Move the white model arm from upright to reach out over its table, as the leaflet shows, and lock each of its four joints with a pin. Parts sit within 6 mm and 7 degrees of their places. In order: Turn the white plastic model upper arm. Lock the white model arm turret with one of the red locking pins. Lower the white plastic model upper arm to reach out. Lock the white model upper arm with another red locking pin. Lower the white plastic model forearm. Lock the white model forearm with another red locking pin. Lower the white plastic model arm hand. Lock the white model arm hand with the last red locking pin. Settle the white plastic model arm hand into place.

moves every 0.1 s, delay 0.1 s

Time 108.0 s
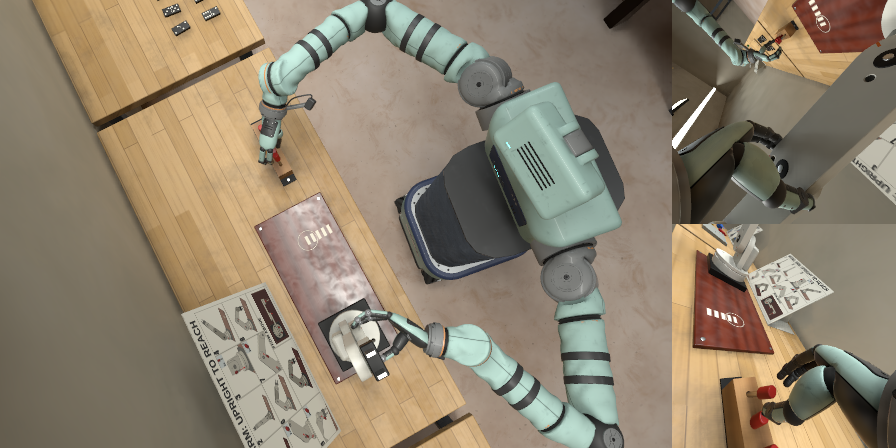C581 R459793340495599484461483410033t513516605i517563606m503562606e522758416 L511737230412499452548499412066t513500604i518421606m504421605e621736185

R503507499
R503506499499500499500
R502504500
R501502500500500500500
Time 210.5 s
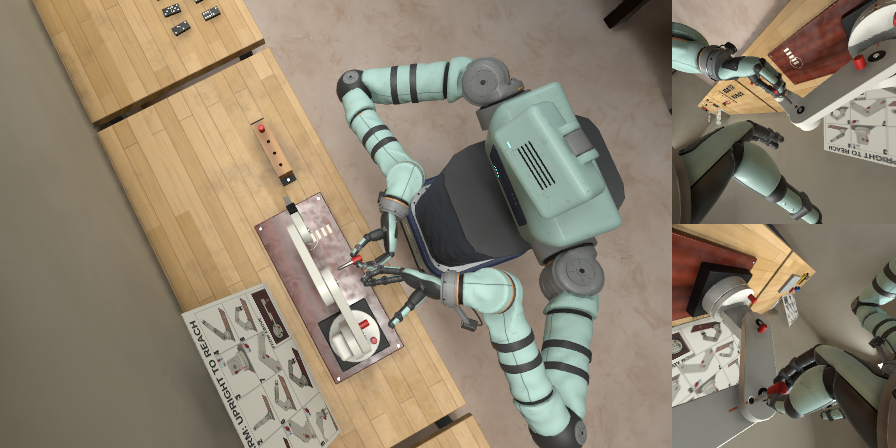C581 R508753270414497449551499414010t513527604i517551605m503549605e510774375 L517723250413499451542446427081t513511603i518411604m503410605e598725192

hold
Rt500506498i500495498m500499500
R500499500t500505499
R498499499t500504499i500497499
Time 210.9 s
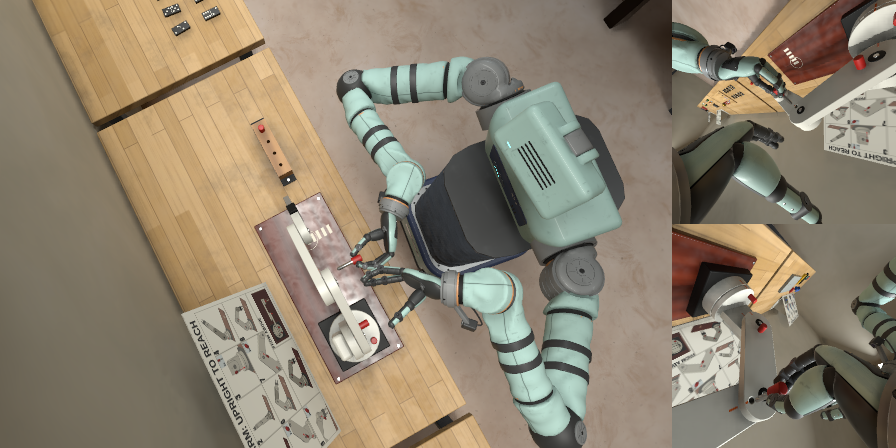C581 R508753270414497449551499414010t513527604i517551605m503549604e510774375 L517723250413499451542446427081t513511603i518411604m503410605e598725192

R498499498t501505499i500496499
R498499498t501506499
R498499499i500495499
R499499499m500499500
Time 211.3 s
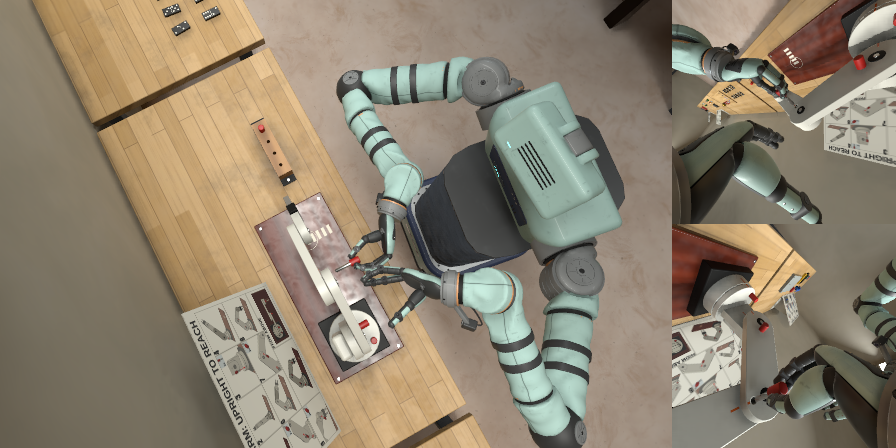C581 R506753269414497449551499414010t513527604i518551605m503549605e510774375 L517723250413499451542446427081t513511603i518411604m503410605e598725192

R499499499t500505499
Rt500503499i499496499
Ri499497499
hold
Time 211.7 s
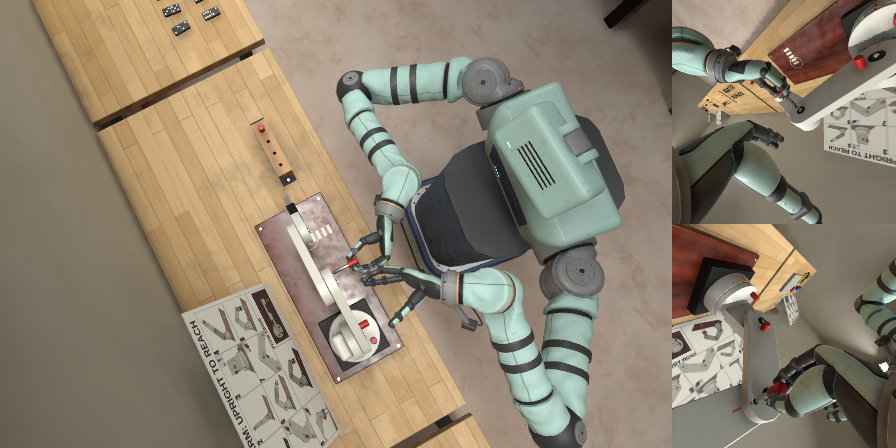C581 R505753268414497450551499414010t513527605i518551606m503548605e510774375 L517723250413499451542446427081t513511603i518411604m503410605e598725192

Rt500503499m500501500
Rt500502499i500498499
hold
R500498500t501503499
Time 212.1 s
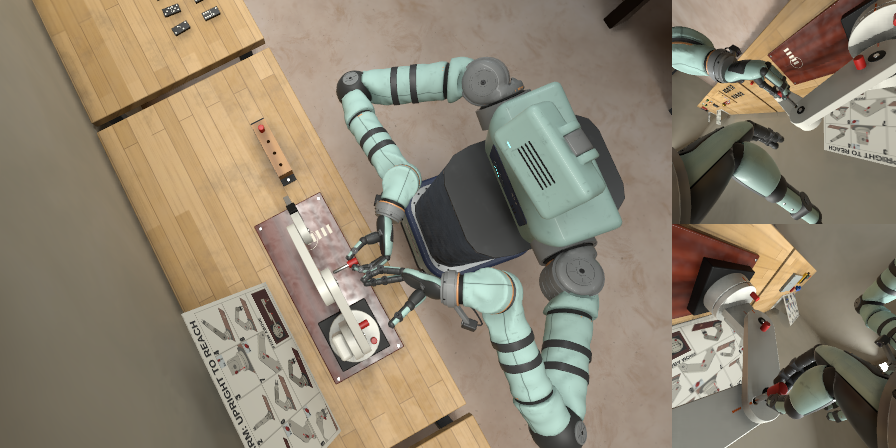C581 R505753268414497449551499414011t512526604i517551605m503549605e510774375 L517723250413499451542446427081t513511603i518411604m503410605e598725192

R499498500t501505499i500496499m500499500
R498498500
R498498500
R498498499t500504499
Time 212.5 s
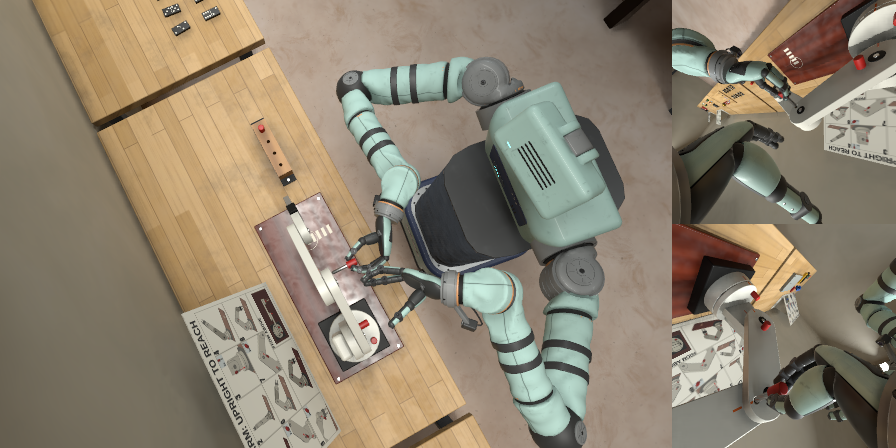C581 R504753268414497449551499414010t513527604i518551605m503549605e510774375 L517723250413499451542446427081t513511603i518411604m503410605e598725192

R498498499t500505499
R498498498
R497498498
R497498498
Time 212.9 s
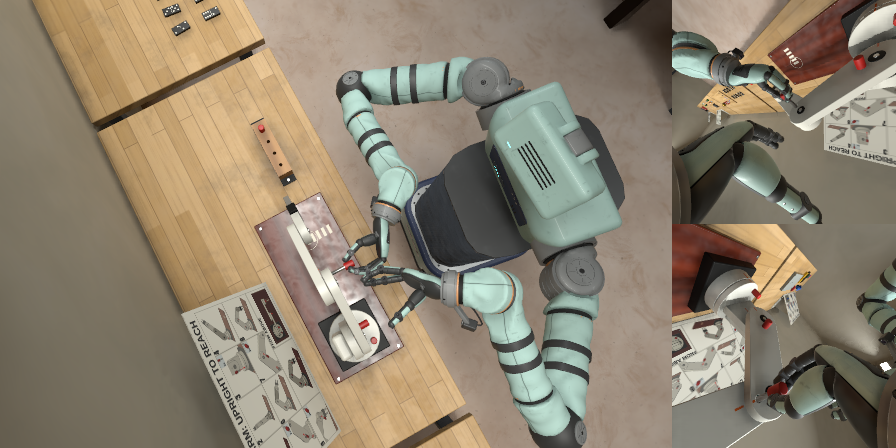C581 R503753267414497450551499414010t512527604i518551605m503549605e510774374 L517723250413499451542446427081t513511603i518411604m503410605e598725192

R497498499t501504499i500497499
R497499499t501503499
R497499499
R497499500
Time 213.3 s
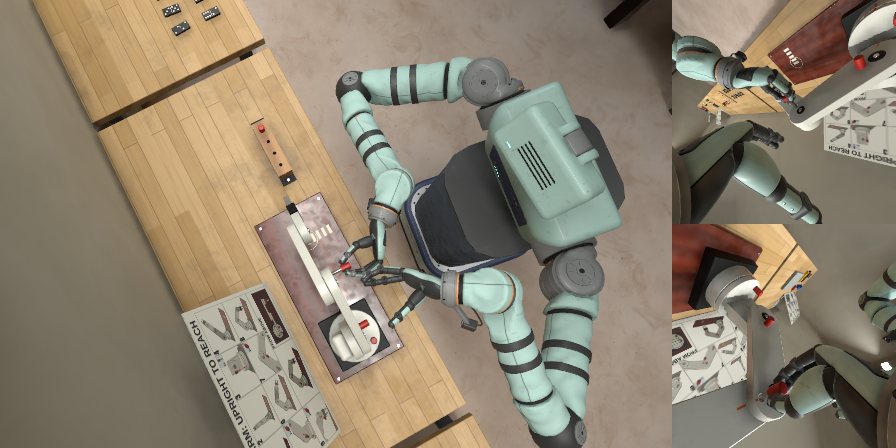C581 R501753266414497450551499414010t513527604i518551605m503549605e510773374 L517723250413499451542446427081t513511603i518411604m503410605e598725192

R498499500
R498499499
R498498498t500504499i500496499
R499498499t500505499
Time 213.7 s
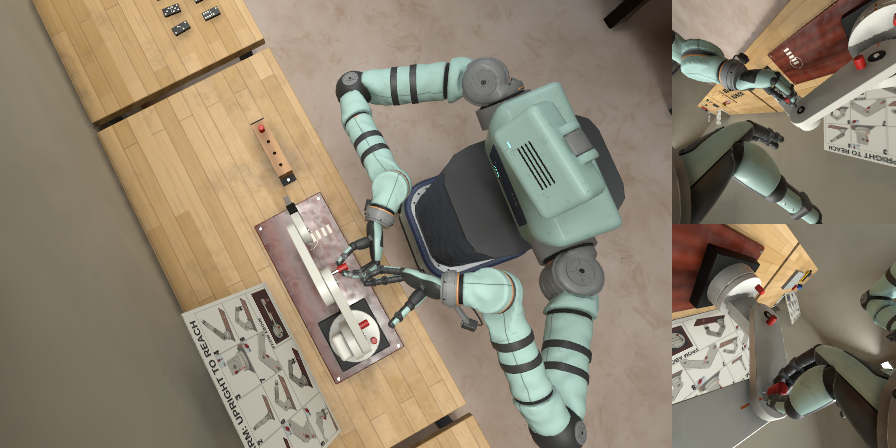C581 R500753265414497450551499414010t513527604i518551605m503549605e510773374 L517723250413499451542446427081t513511603i518411604m503410605e598725192

R499498499
R498498499
R498498500
Rt501504499i499497499
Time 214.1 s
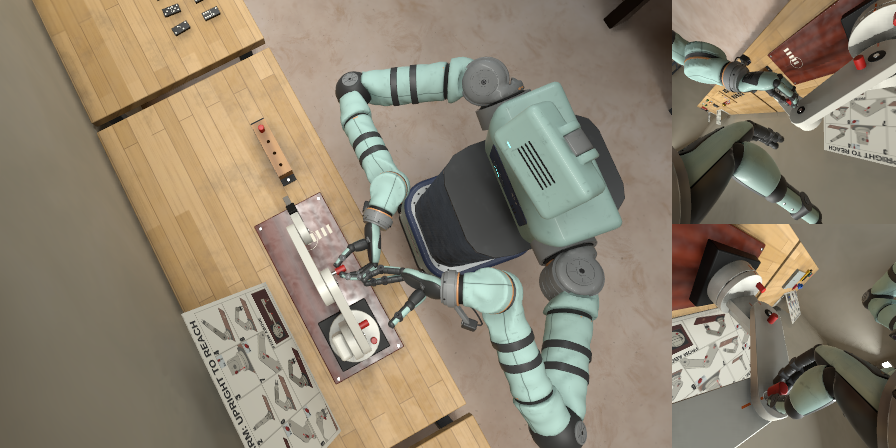C581 R499753264414497450551499414010t512527604i518551605m503549605e510773373 L517723250413498451542446427081t513511603i518411604m503410605e598725192

hold
hold
hold
Rt501503499i500497499
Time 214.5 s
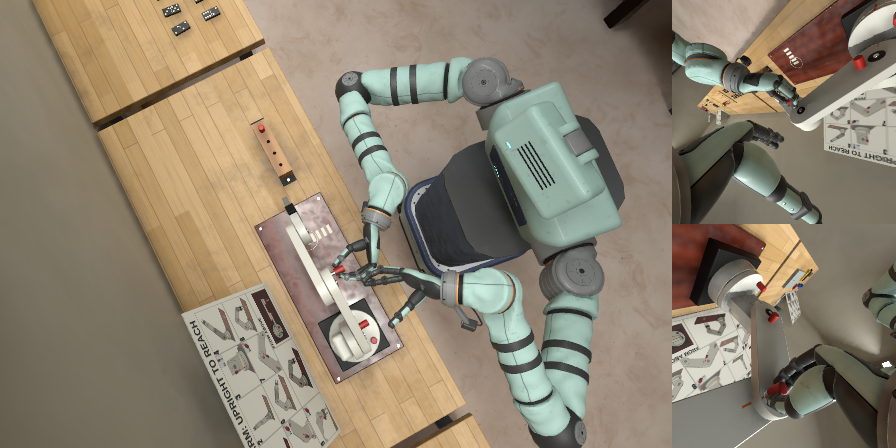C581 R498753264414497450551499414010t512527604i517551605m503549605e510773373 L517723250413499451542446427081t513511603i518411604m503410605e598725192

R500498500
R499498500
R498498499t501504499
R498498499
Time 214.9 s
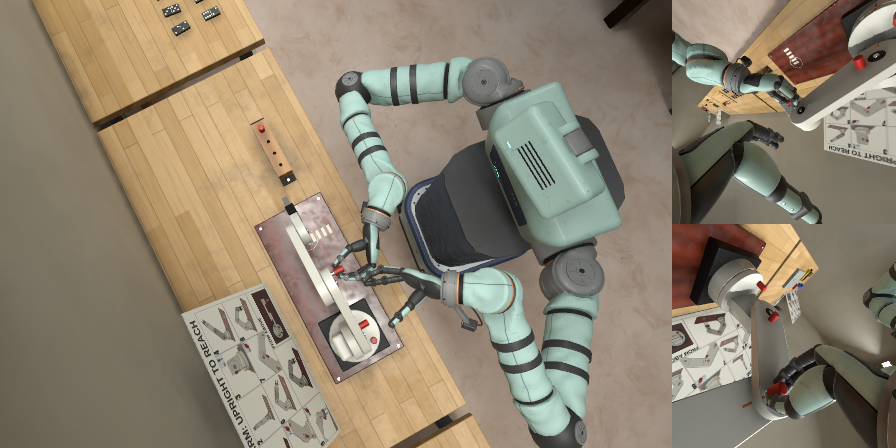C581 R498753264414497450551499414010t513527604i518551605m503549605e509772373 L517723250413499451542446427081t513511603i518411604m503410605e598725192

hold
R499498500
R499498500
R499498500
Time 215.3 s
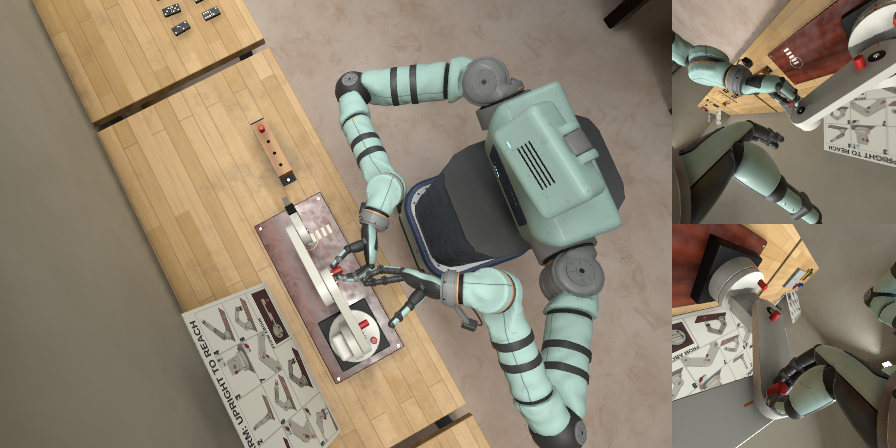C581 R497753263414497449551499414010t513527604i518551605m503549605e509772373 L517723250413499451542446427081t513511603i518411604m503410605e598725192

R500499500
R500499500
hold
hold
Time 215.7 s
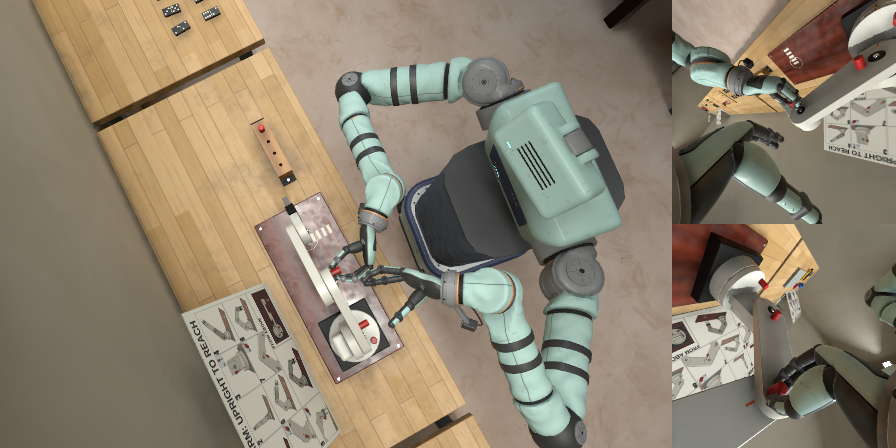C581 R496753263414497449551499414010t513527604i518551605m503549605e509772373 L517723250413499451542446427081t513511603i518411604m503410605e598725192

Rt500503500
Rt500501500i500499500
Rt500499500i500501500m500501500
Rt500499500i500502500m500502500
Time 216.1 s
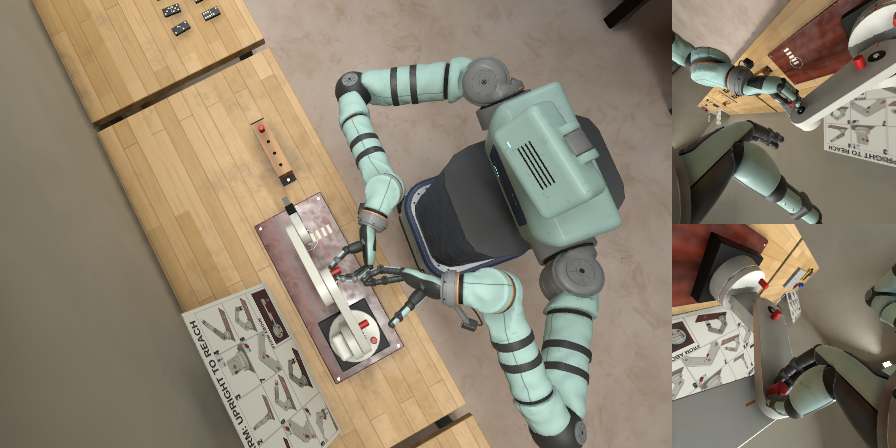C581 R496753263414497449551499414011t513526605i518551605m503549605e509772373 L517723250413499451542446427081t513511603i518411604m503410605e598725192

Rt500498500i500502500m500503500
Rt500497500i500503500m500503500
Rt500494500i500506500m500507500
Rt500489500i500511500m500513500
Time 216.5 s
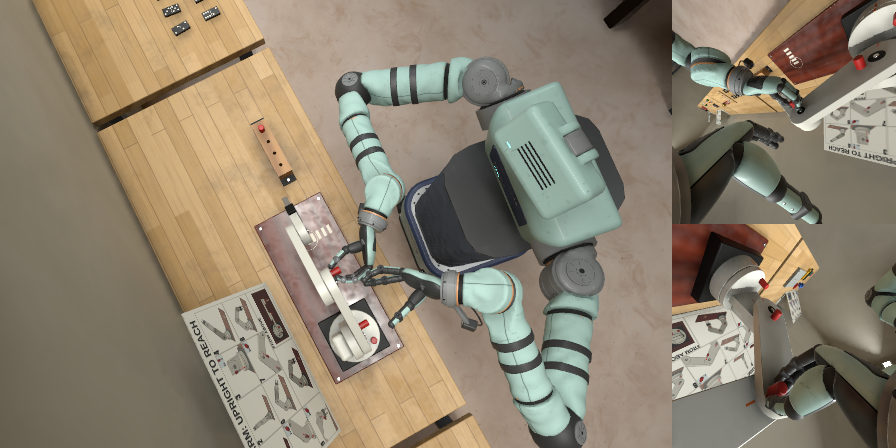C581 R496753263414497450551499414017t513523605i518554605m503552605e509772373 L517723250413499451542446427081t513511603i518411604m503410605e598725192

Rt500485500i500515500m500517500
Rt500489500
hold
hold
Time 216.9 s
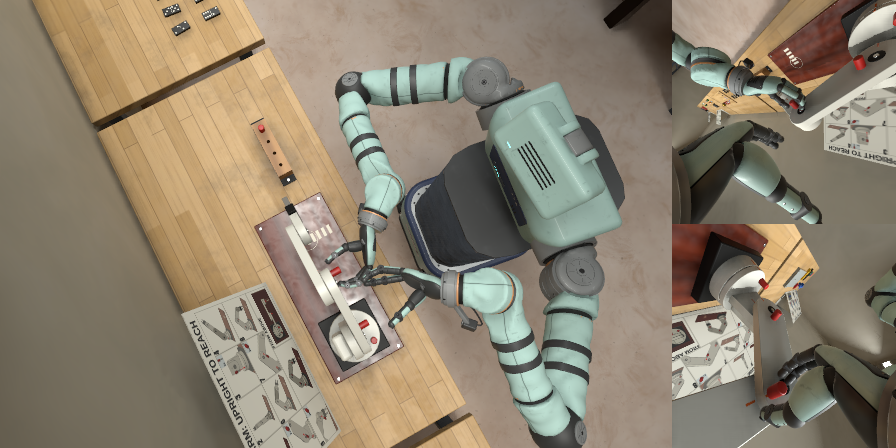C581 R496753263414497449551499414046t513510605i518569605m503569605e509772373 L517723250413499451542446427081t513511603i518411604m503410605e598725192

hold
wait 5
R502498501
R504498502
R506499504
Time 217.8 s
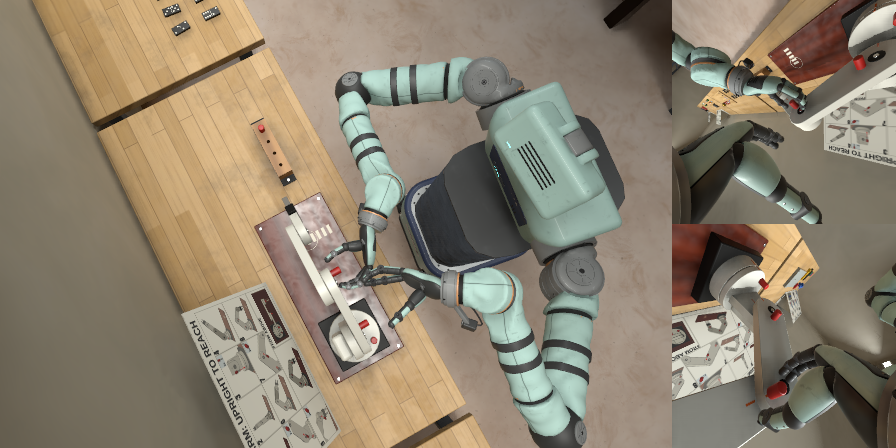C581 R497753263414497450551499414049t513508605i518570605m503570605e509772373 L517723250413499451542446427081t513511603i518411604m503410605e598725192

R508499505
R509498505
R510498505
R511498506
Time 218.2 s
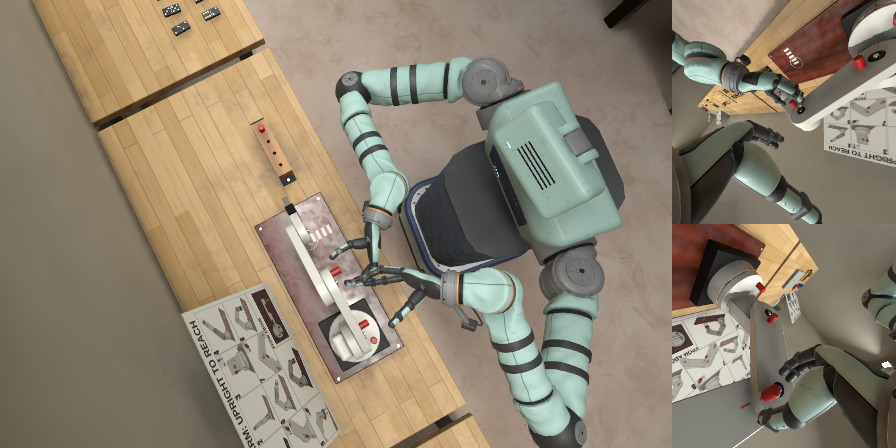C581 R500753265414497450551499414049t513508605i518570605m503570605e510773374 L517723250413499451542446427081t513511603i518411604m503410605e598725192

R510498505
R507499504
hold
R502498501
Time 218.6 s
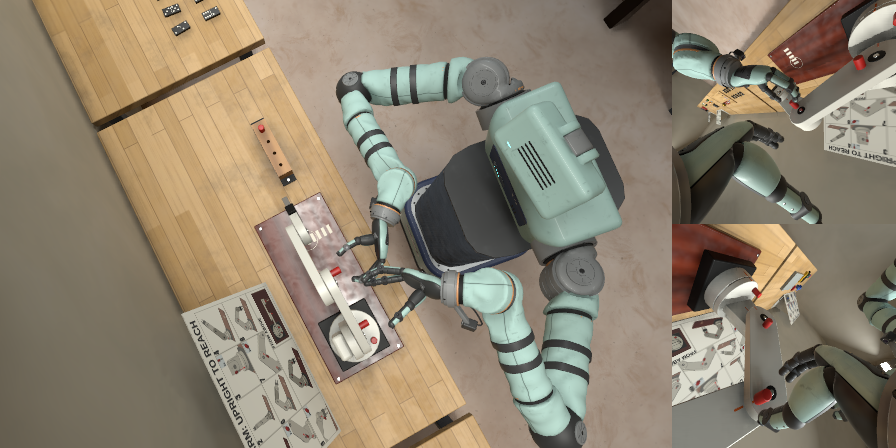C581 R503753266414497449551499414049t513508605i518570605m503570605e510774374 L517723250413499451542446427081t513511603i518411604m503410605e598725192

hold
hold
R500499504502500501500t500497500i500503500m500503500
R498500507504500503500t500492500i500509500m500509500
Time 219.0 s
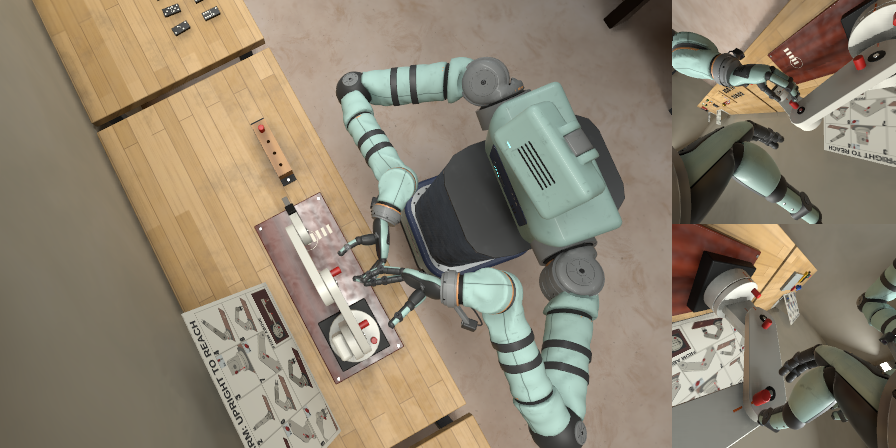C581 R503753267414497449551500414050t513508605i518570605m503570605e510773375 L517723250413499451542446427081t513511603i518411604m503410605e598725192

R497501509506500504500t500487500i500514500m500514500
R497502511507500503500t500489500
R496503512508500504500
R495504513509500505500
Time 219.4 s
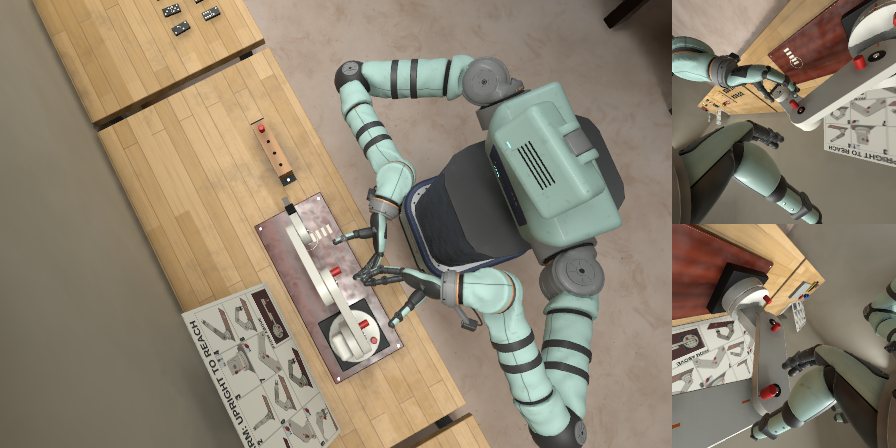C581 R501755271414497449550512414076t512495605i518584605m503584605e509767380 L517723250413498451542446427081t513511603i518411604m503410605e598725192

R495504514510501505500
R494504514510501506500
R493505514511500506500
R493506515511500506500
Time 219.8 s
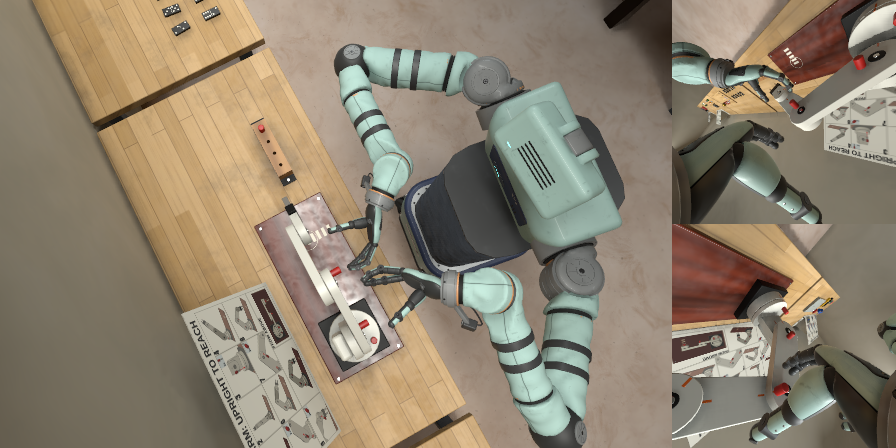C581 R498757277414497449548530418077t512495605i518584605m503584605e509760387 L517723250413498451542446427081t513511603i518411604m503410605e598725192

R493508516511501506500
R492508516512501506500
R491509516512500506500
R491510517512500506500
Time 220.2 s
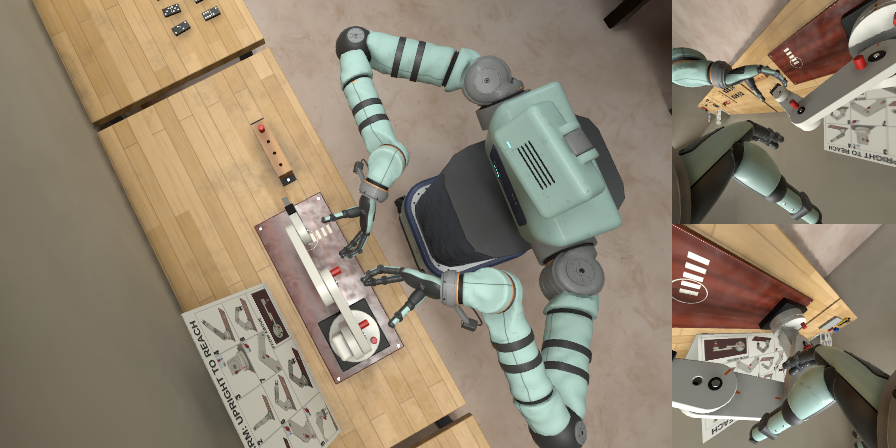C581 R494762284414498449544549424077t512495605i518584605m503584605e510753393 L517723250413498451542446427081t513511603i518411604m503410605e598725192

R491510517512501507500
R490511517511501506500
R490512516511500506500
R489511515511500506500
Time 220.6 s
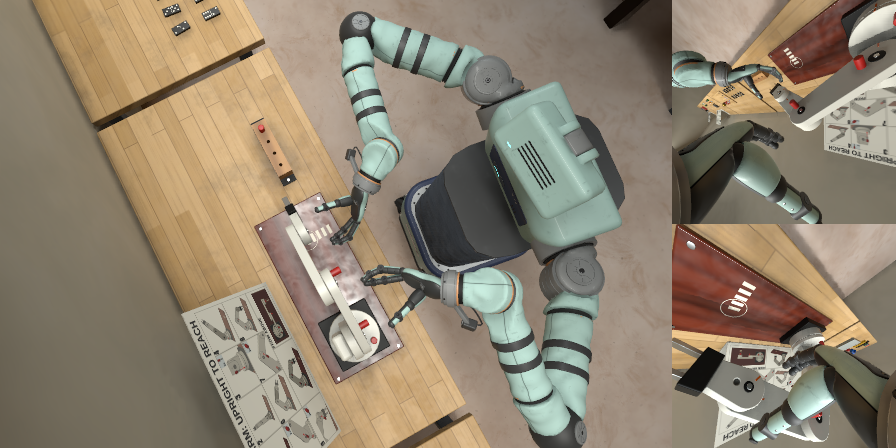C581 R490767291414498449538565434077t512495605i518584605m503584605e512749399 L517723250413498451542446427081t513511603i518411604m503410605e598725192

R489512514510501505500
R490513513510501505500
R490512512509501505500
R491511512508500504500
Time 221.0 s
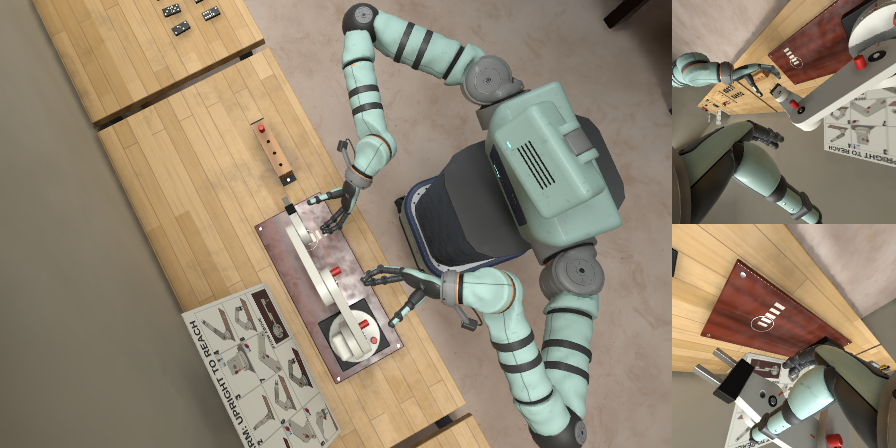C581 R485773297414499449531577445077t512495605i518584605m503584605e514748402 L517723250413499451542446427081t513511603i518411604m503410605e598725192

R492509512507500504500
R493508511506501504500
R494507509505501503500
R496505507504500502500
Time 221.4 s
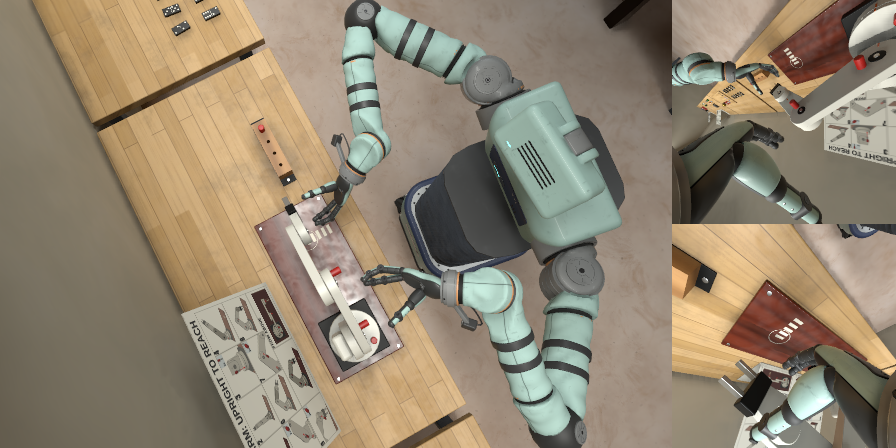C581 R481778302414499450527584452077t512495605i518584605m503584605e515748404 L517723250413499451542446427081t513511603i518411604m503410605e598725192

R498502504
hold
hold
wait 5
R499499499
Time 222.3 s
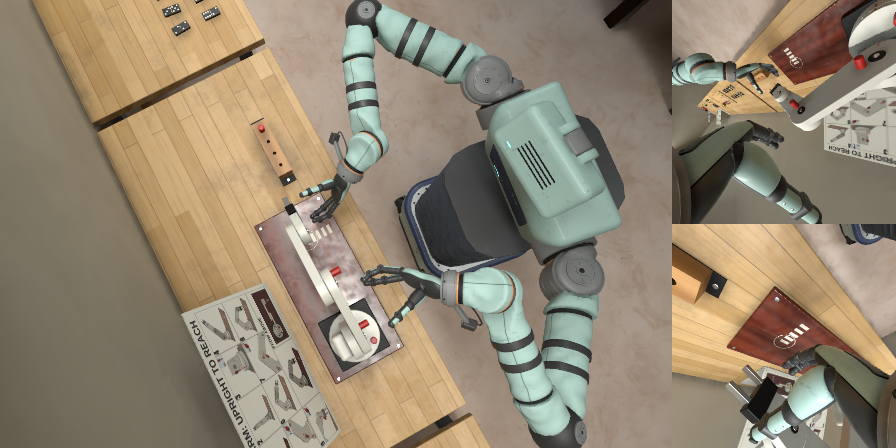C581 R480779303414499449526585454077t512495605i518584605m503584605e515748405 L517723250413499451542446427081t513511603i518411604m503410605e598725192

R496499497
R494498496
R493498495
R492499495
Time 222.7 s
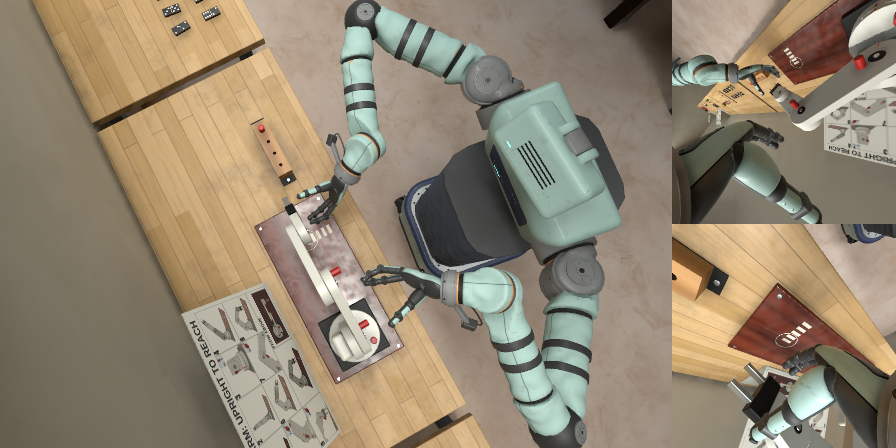C581 R478779301414499449526585454077t512495605i518584605m503584605e514748403 L517723250413499451542446427081t513511603i518411604m503410605e598725192

R491499495
R491498495
R492498496
R494498497
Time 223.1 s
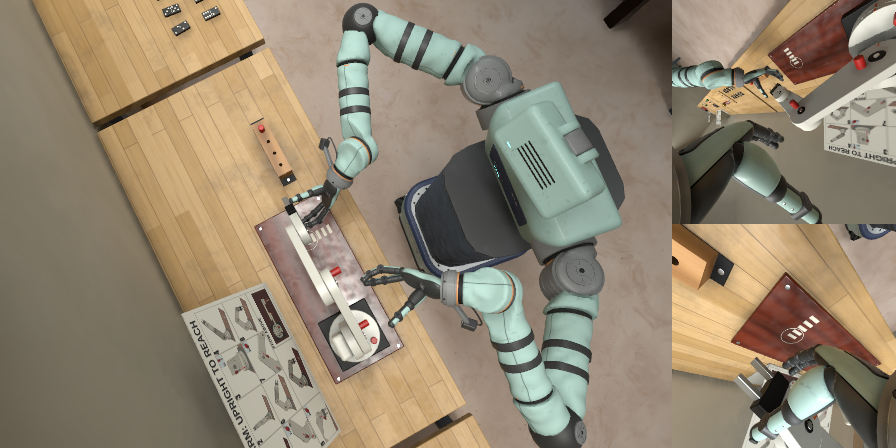C581 R473779299414499449526585454077t512495605i518584605m503584605e513748401 L517723250413499451542446427081t513511603i518411604m503410605e598725192

R496499498
R499499499
hold
hold
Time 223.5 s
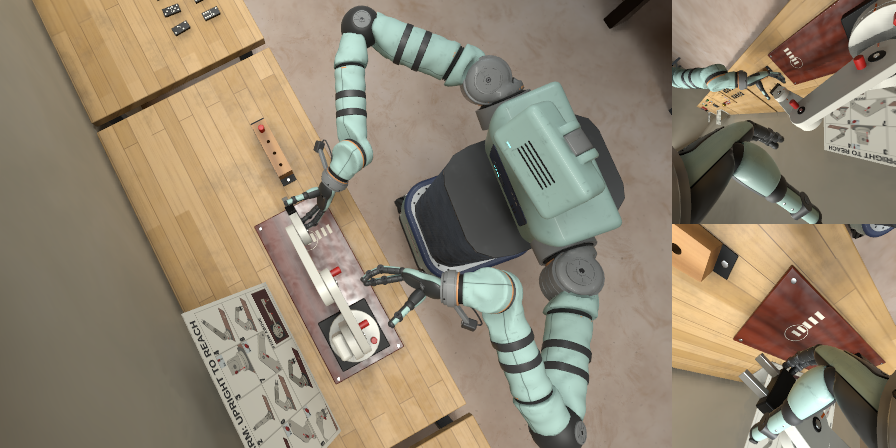C581 R472779298414499449526585454077t512495605i518584605m503584605e513748400 L517723250413499451542446427081t513511603i518411604m503410605e598725192

Rt500504500i500495500m500494500
hold
Rt500504500i500495500m500494501
Rt500503500i500495500m500495501
Rt500503500i500495500m500495500
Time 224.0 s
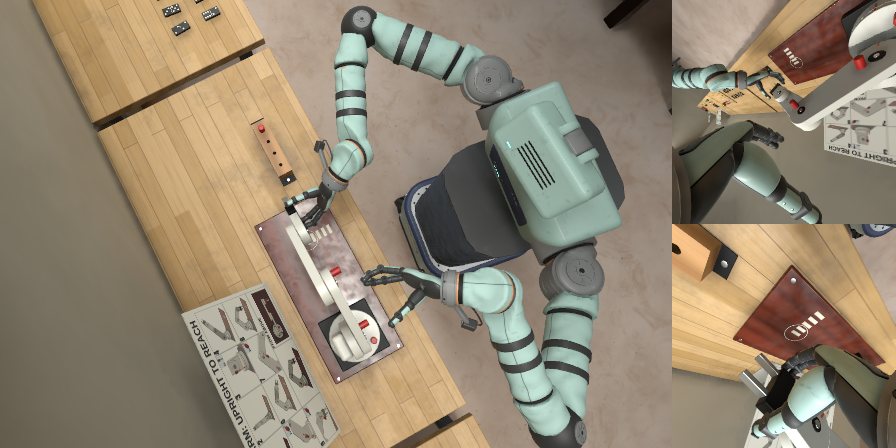C581 R472779298414499449526585454066t513499605i518579605m503578605e513748400 L517723250413499451542446427081t513511603i518411604m503410605e598725192

Rt500503500i500495500m500495500
Rt500503500i500495500m500495500
Rt500503500i500495500m500495500
Rt500503500i500495500m500495500
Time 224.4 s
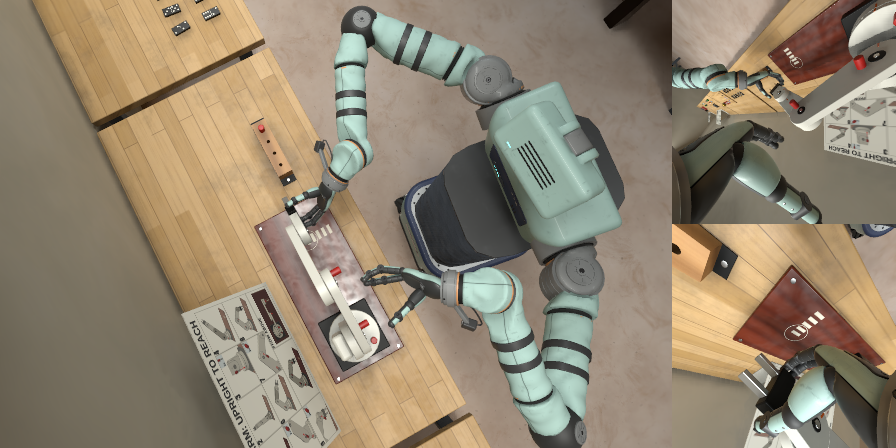C581 R472779298414499449526585454055t513504605i518572605m503571606e513748400 L517723250413499451542446427081t513511603i518411604m503410605e598725192

Ri499500500m501500500
Rt500503500i500501500m500501500
hold
Rt500503500
Rt500503500
hold
Ri500498500m500498500
Rt500509499i500492500m500496499
Rt501518498i500487499m500493499
Rt501520498i500487499m500493499
Rt501521497i499485499m500491499
Ri499485498
hold
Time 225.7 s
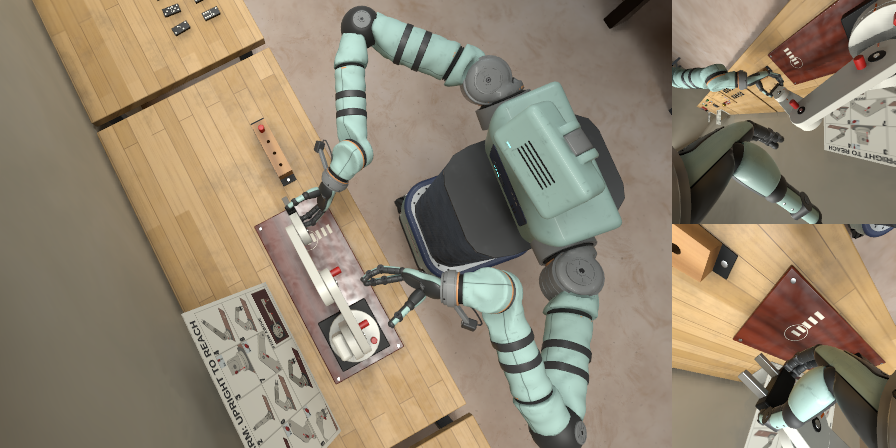C581 R472779298414499449526585454048t513509605i517570605m503570605e513748400 L517723250413499451542446427081t513511603i518411604m503410605e598725192

hold
R501499500498500499500
R501500499497500498500
R502501499496500498500
R503501499495500497500
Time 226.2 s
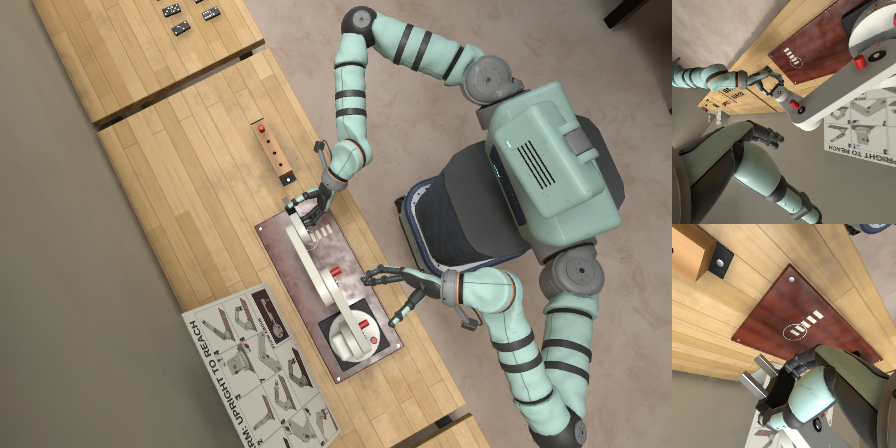C581 R472779298414499449528582451049t512508605i517569605m503570605e513750400 L517723250413498451542446427081t513511603i518411604m503410605e598725192

R503502498494500497500
R502502498493500496500
R503502498492500496500
R503502497491500496500
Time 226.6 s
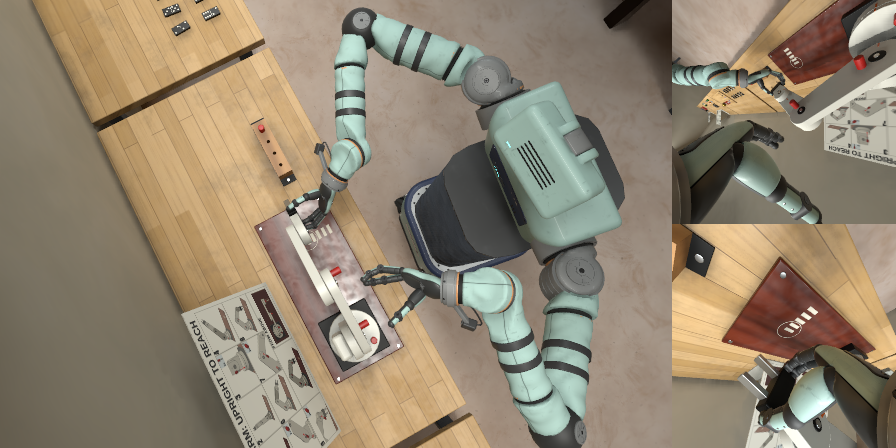C581 R472781297414499450532575442049t511508605i518569605m503570605e514753402 L517723250413499451542446427081t513511603i518411604m503410605e598725192

R503502497491500495500t504522497i500487499
R503502497491500495500
R504502496490500495500
R504502496490500495500
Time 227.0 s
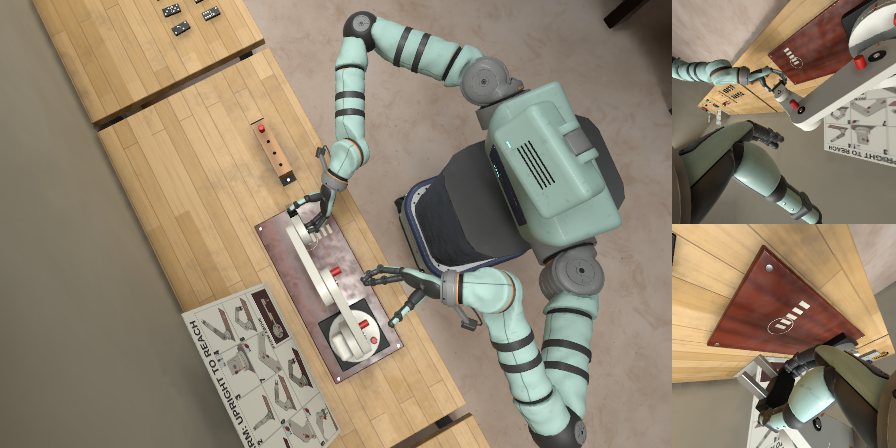C581 R473783295413499450538563432049t512508605i518569606m503570605e514759403 L517723250413499451542446427081t513511603i518411604m503410605e598725192

R504502496490500495500
R504502495489500495500
R505501495489500495500
R505500495490500495500
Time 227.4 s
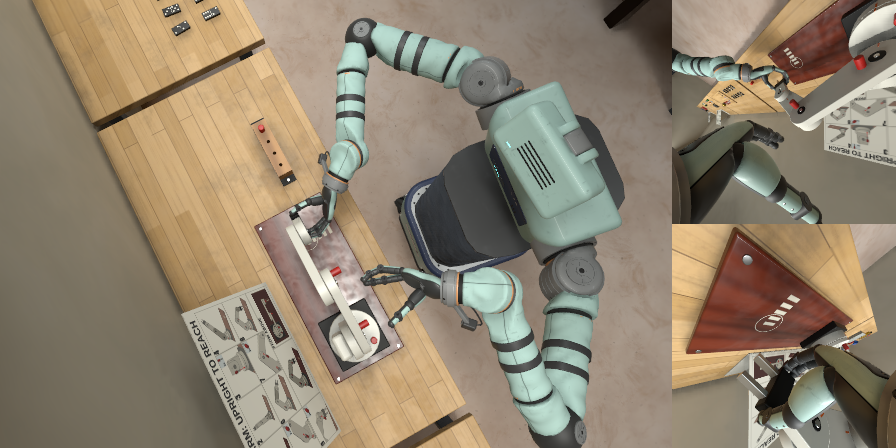C581 R474785293413498450542549424049t513508605i518569606m503570605e516767403 L517723250413499451542446427081t513511603i518411604m503410605e598725192

R505500495489500495500
R505500495489500495500
R504499495490500495500
R504499495490500495500
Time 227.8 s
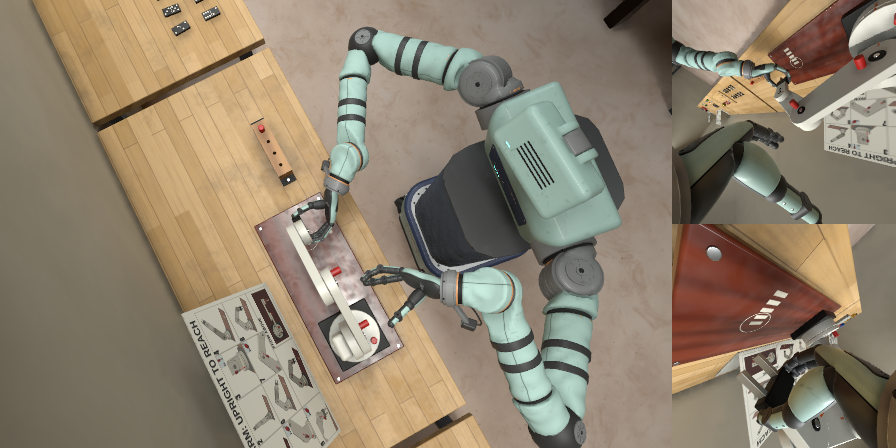C581 R476786291413498451546533417049t514508605i519569606m503570605e518776402 L517723250413499451542446427081t513511603i518411604m503410605e598725192

R504499495490500495500
R504499495490500495500
R504499496490500495500
R504499496491500496500
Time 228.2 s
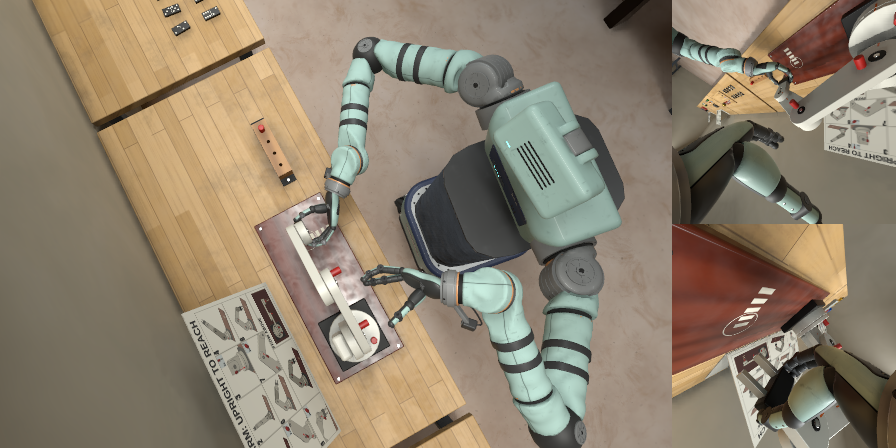C581 R477786289413498451548516414049t514508605i519569606m504570605e522785401 L517723250413499451542446427081t513511603i518411604m503410605e598725192

R504498496492500496500
R503498496492500496500
R503498497493500497500
R503498498494500497500
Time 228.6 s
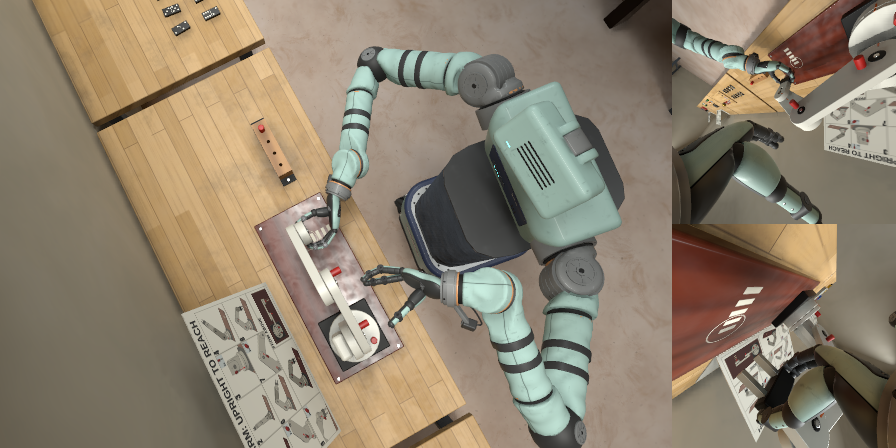C581 R478787287413497451549502413049t514508605i519569606m503570605e525792399 L517723250413499451542446427081t513511603i518411604m503410605e598725192

R503498498495500498500
R503498499496501498500
R502498499
R501498500499500500500
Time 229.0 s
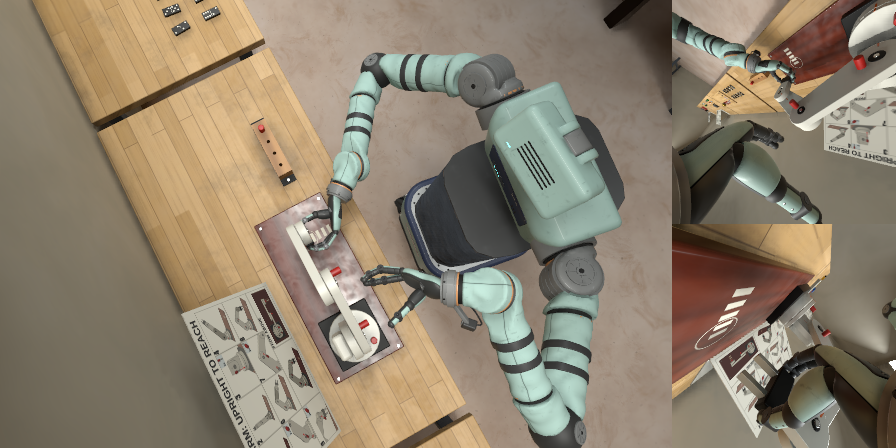C581 R478787286412497452548498412049t514508605i519569606m503570605e526796397 L517723250413499451542446427081t513511603i518411604m503410605e598725192

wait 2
Rt501517498i499490499m500494499
Rt500506500i500497500m500498500
Rt500499500i500501500m500501500
Rt500499500i500501500m500501500
Rt500498500i500502500m500502500
Rt500498500i500502500m500502500
Rt500494500i500506500m500506500
Rt499492500i499509500m500509500
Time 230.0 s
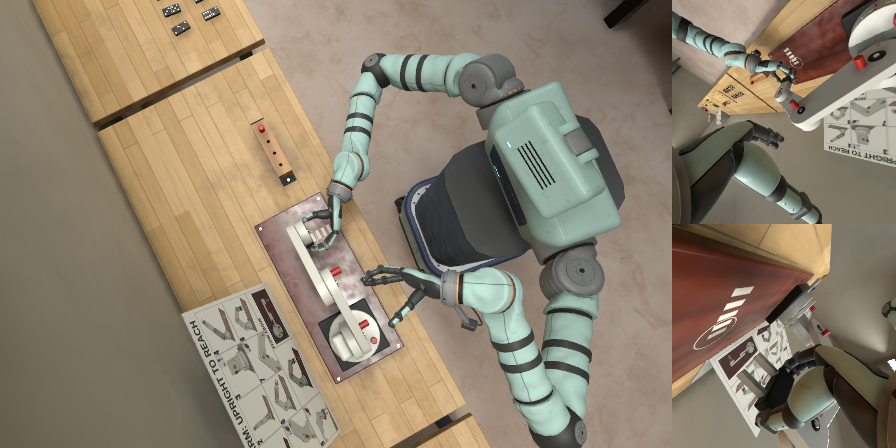C581 R478787286412497452548497413055t514505605i519573606m503573606e527796397 L517723250413499451542446427081t513511603i518411604m503410605e598725192

hold
hold
hold
hold
